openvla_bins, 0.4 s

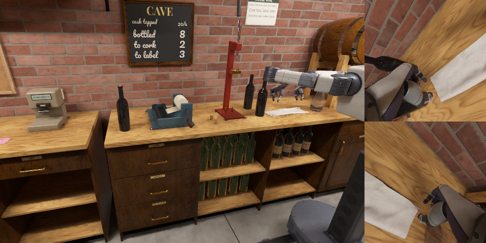R 1022 -197 1724, 13 98 16, -24 -13 96, 18, tips 15 24 125, 15 70 126, 7 44 74, -10 41 66, -21 39 59. L 758 -173 1596, -15 97 20, 29 23 -93, 19, tips 15 -23 124, 15 -70 125, 6 -44 74, -10 -41 66, -21 -39 60. Base. Camera 1480, 1 -92 -39

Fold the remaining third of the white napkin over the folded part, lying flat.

128 128 128 128 128 128 49 128 128 128 128 128 128 128 128 128 128 128 128 128 128 128 145 119 69 161 140 109 49 128 128 128 128 128 128 128 128 128 128 128 128 128 128 128 128 128 128
